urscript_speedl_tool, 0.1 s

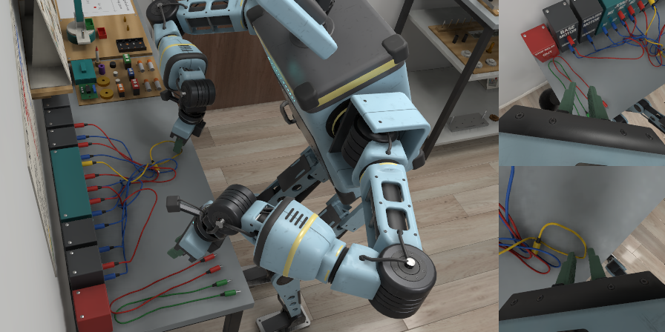R -59 1079 1082, -19 98 7, 33 0 95, 23. L -29 935 641, -46 87 18, 38 1 93, 23. Base. Camera 1110, 9 72 69, 99 -13 0

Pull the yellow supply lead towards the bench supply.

speedl(in_tool([-0.003, -0.001, -0.005, 0.00, 0.00, 0.00]), a=5) # right
rq_move(201) # right
speedl(in_tool([0.000, 0.000, 0.000, 0.00, 0.00, 0.00]), a=5) # left
rq_move(201) # left
set_base([0.000, 0.000, 0.00])
